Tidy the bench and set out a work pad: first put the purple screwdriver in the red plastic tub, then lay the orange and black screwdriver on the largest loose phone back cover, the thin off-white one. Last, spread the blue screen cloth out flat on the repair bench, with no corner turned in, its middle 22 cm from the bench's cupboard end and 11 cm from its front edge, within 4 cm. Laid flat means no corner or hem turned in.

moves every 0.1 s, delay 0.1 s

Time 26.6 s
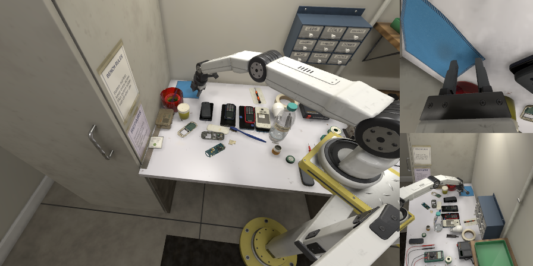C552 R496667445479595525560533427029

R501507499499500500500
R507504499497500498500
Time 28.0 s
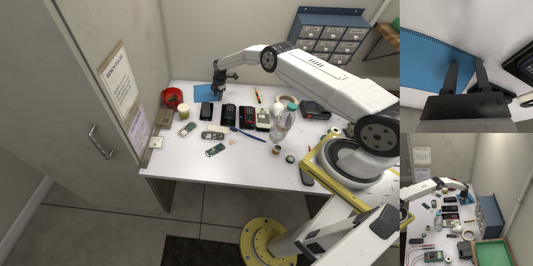C552 R527670440500600500553500415026

R500487500500508501500
R488486502499514503500
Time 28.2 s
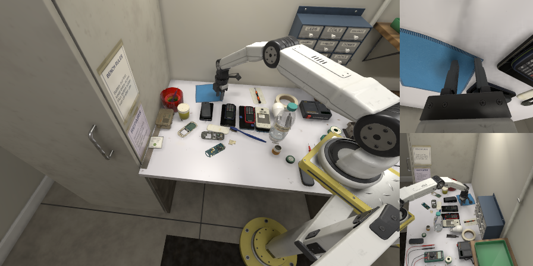C552 R528667440499600500548501412026

R479492502499521505500
R475497502499525506500
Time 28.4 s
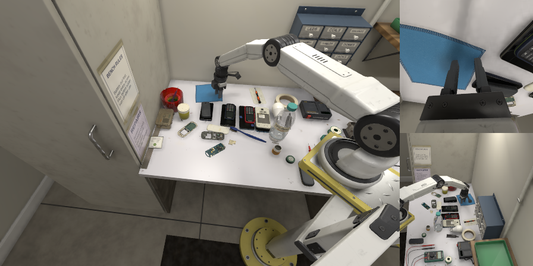C552 R523665441495600500535501406026

R476500502498525506503
R479500502498521505500
